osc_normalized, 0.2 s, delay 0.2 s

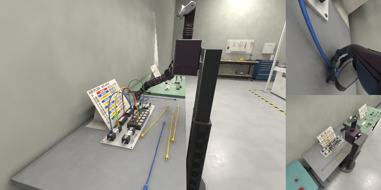R 515 -338 0, 33 -25 -91, 60 80 0, 0, tips 14 28 89, 19 43 90, 5 37 59, -8 34 53, -17 33 47. Base. Camera 27 1043 541, 27 -91 -31, -95 -30 2

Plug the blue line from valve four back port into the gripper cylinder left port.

[0.000, 0.000, 0.000, 0.000, 0.000, 0.000, 1.00, 0.000, 0.000, 0.000, 0.000, 0.000, 0.000, 0.000, 0.000, -0.008, 0.000, -0.001, -0.007, 0.000, 0.000, 0.000, 0.000, 0.000, 0.000]
